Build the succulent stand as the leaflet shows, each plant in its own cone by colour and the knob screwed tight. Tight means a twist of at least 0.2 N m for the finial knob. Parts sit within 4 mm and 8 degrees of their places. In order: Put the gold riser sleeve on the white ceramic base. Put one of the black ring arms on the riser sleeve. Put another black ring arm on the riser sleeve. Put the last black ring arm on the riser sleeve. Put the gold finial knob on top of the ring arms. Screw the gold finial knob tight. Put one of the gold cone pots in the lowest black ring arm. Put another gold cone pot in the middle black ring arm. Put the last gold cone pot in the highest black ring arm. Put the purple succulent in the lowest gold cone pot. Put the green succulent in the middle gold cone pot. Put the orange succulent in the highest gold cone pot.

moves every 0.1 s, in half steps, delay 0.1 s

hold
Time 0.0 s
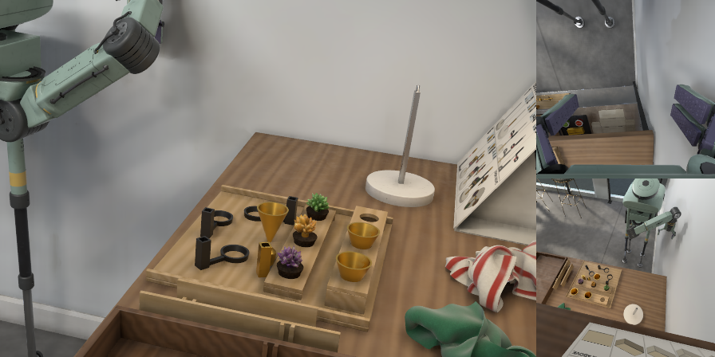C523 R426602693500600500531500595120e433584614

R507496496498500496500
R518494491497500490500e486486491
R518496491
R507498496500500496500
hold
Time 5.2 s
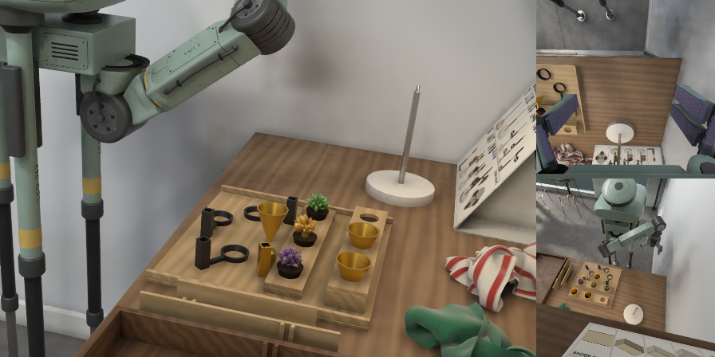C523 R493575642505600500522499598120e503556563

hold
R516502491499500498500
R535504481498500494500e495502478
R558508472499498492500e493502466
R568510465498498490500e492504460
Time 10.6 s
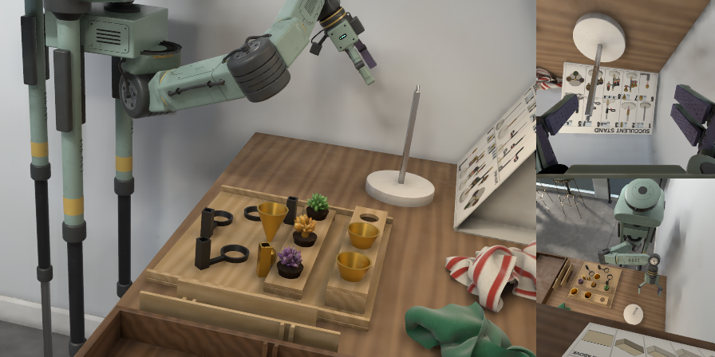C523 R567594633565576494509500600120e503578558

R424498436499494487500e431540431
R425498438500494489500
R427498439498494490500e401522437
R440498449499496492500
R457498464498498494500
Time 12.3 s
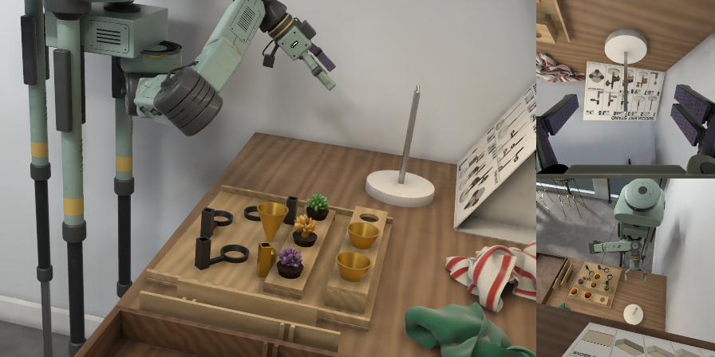C523 R543593613575566499502500600120e473589535

R522520469515504500496
R533530448526506500500
R535534434534508499494
R527534430535510496500
R520530433535510496500
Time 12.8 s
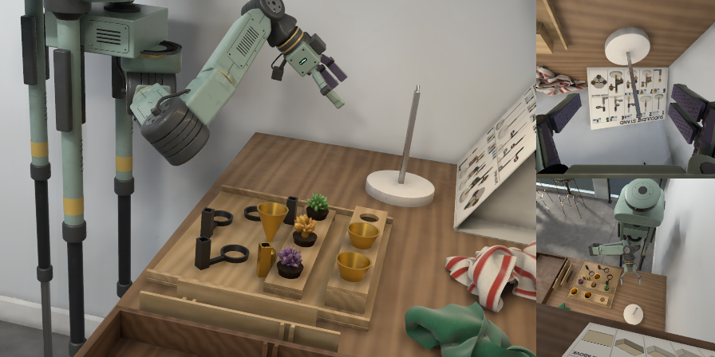C523 R549599603575566507506482598114e467605530

R512528441537508496500
R507524448536508494495
R501520454534510494500
R497516460534510494496
R494512466535510496500e472580520
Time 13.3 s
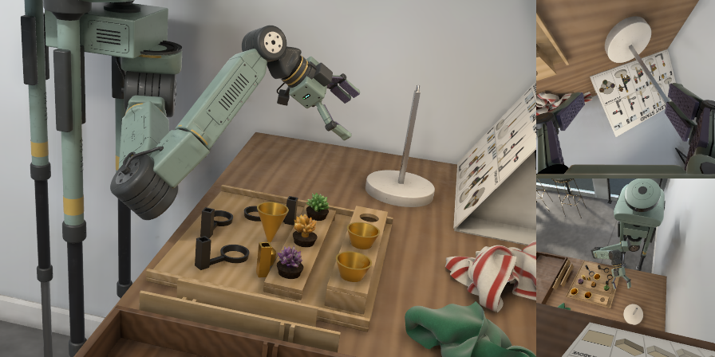C523 R552606588579557522512451586109e454632530

R492508469535510496500
R491506473535510496497
R491502478534510494495
R491500478535510496500
R492496482535510496500
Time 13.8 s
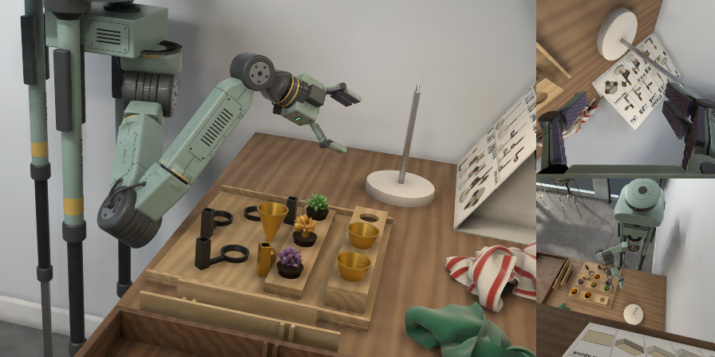C523 R550608580584545531516425564102e447651537

R492496482535512496500
R492494482533514497496
R493492479533514497500
R493490479533514497497
R495490478534514499500
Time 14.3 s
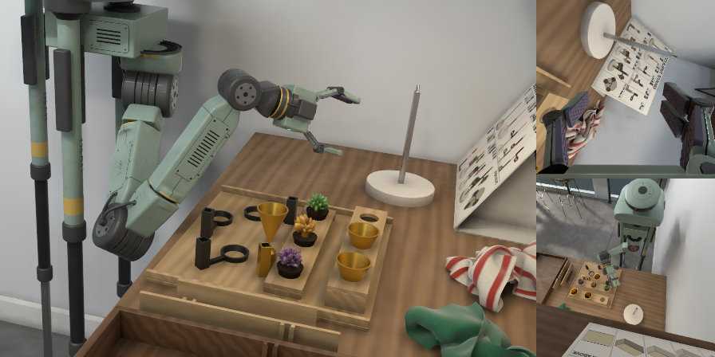C523 R548607575589531534519408535098e443662543

R498492479534514499500
R502492478534516499500
R502492478534516499496
R501490476535516501500
R500490474533516502500
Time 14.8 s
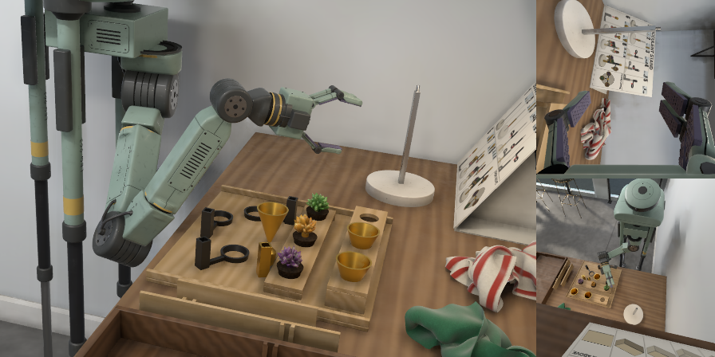C523 R548604569593520530521402501093e442668548

R502492473533516502500
R502494473532518500497
R504494472532518500500
R503494471531518502500
R502496469532518504500
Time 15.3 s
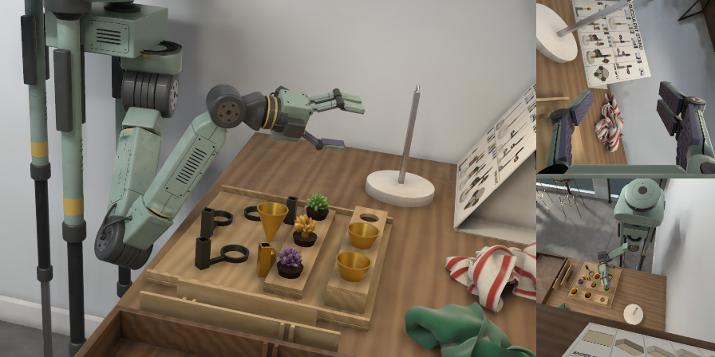C523 R548602562597513520519407468089e442672551

R503498471533518502496
R505500470533518502500
R505500470531518502500
R502502469531520502500
R500504470531520502497
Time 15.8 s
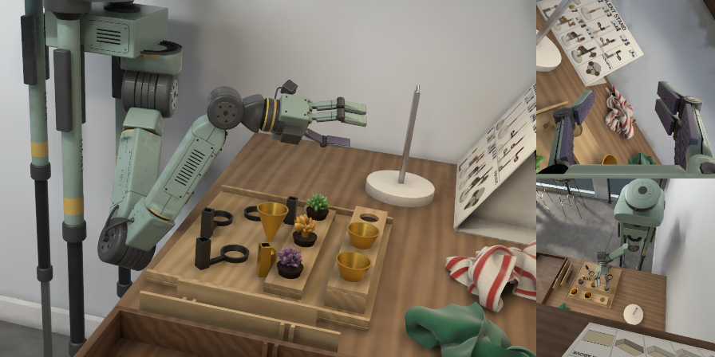C523 R549602553599511507513422439085e443673552

R502504469532520504500
R502504469532520504500
R503504471531520502500
R501506471531520502496
R501508471531520502500
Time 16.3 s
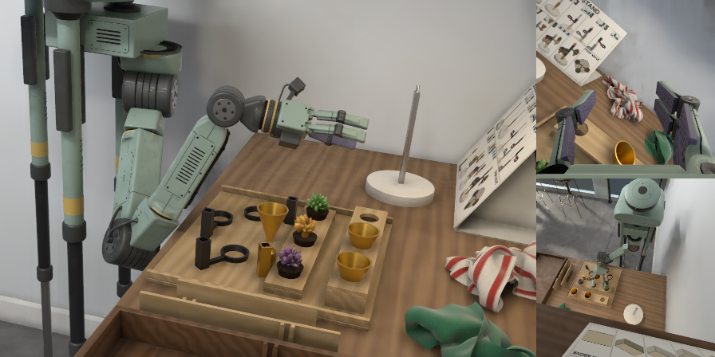C523 R550603545599514493502444417082e446673553

R499508472529520503500
R500508474529520503500
R498508475531520502497
R501512476531520502500
R505514476529520503500
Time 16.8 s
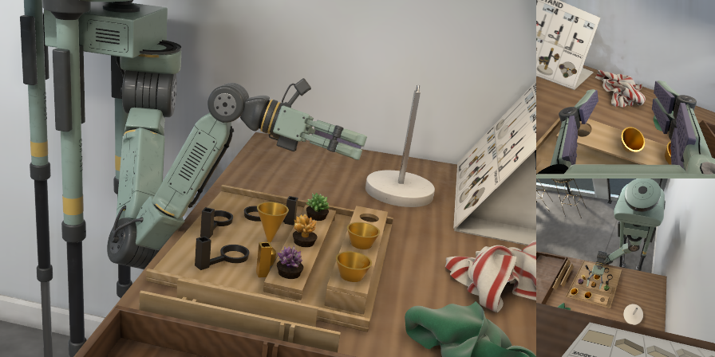C523 R549604537596520479486470406075e448672552

R509514479531520502500
R505506496501500502500 B500500500
hold
R506504498500500500503
R504504500
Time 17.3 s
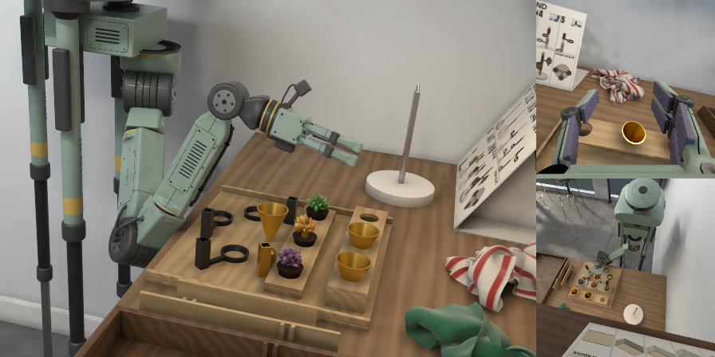C523 R548605535594523476481477405075e449672552

hold
R504504498500500500496
R503502497e490492491
Re481486486
R502496499
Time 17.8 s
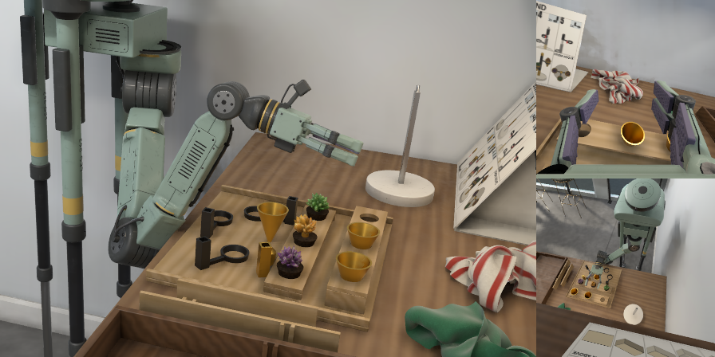C523 R548605535594522475480477405074e448672551

hold
hold
hold
hold
R499500492513508499503
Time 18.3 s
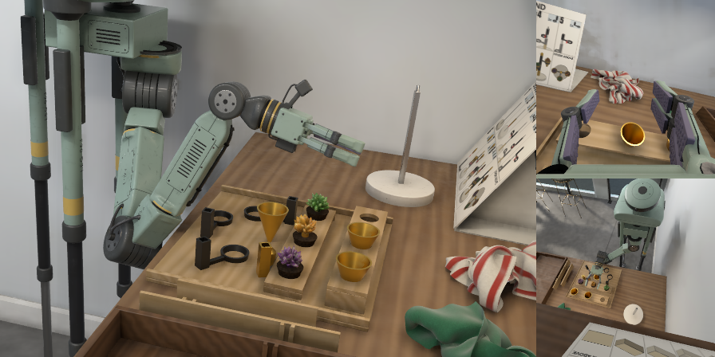C523 R548605535594522475480477405074e447670550

R499504481526518500496
R497506477530520500500
R498506479530520500494
R496506480530522500500
R496506480532522500500
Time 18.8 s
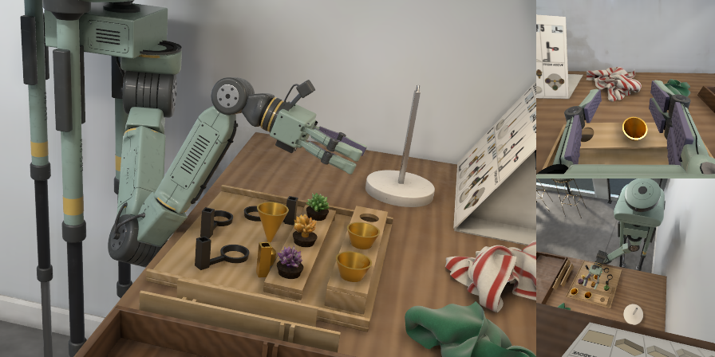C523 R548606530591528468468497405069e450668549

R498506484532520498500
R498508486530520499497
R501508487530520500500
R504506498500500500500 B500500500
hold
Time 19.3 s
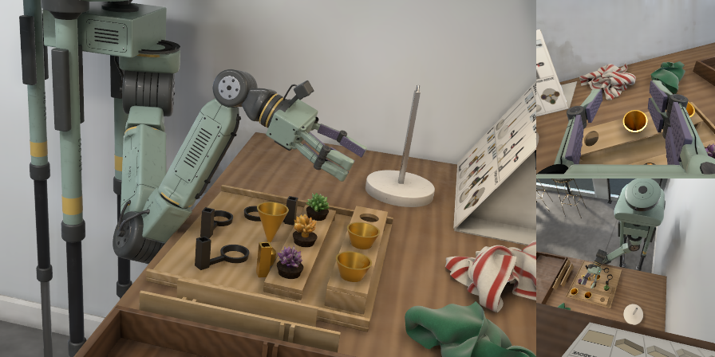C523 R546606527586533462455515412066e452666547

hold
hold
R506508500
R504502498500500500500
Re487490490
R504500498e479484487
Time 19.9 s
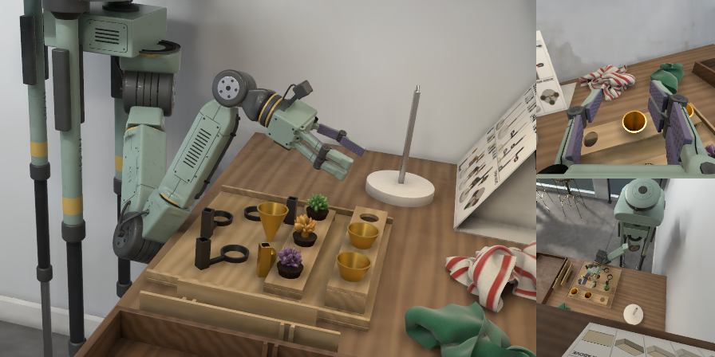C523 R546606527586532461455515412066e452667548

R499496498
hold
hold
hold
hold
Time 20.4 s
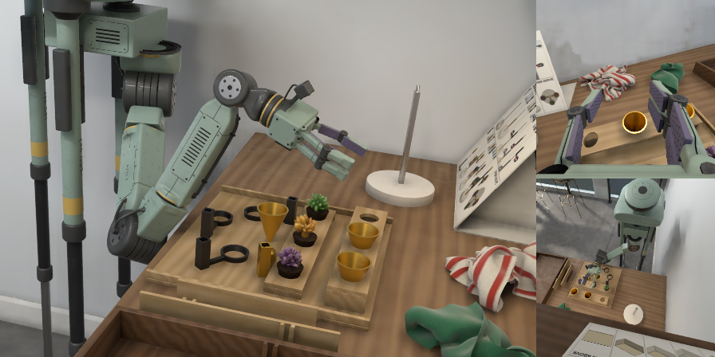C523 R546606526586533462455515412066e449665546

R500498500e491492493
R500496500e466474480
R500496500e442458470
Re431450468
Re429444471
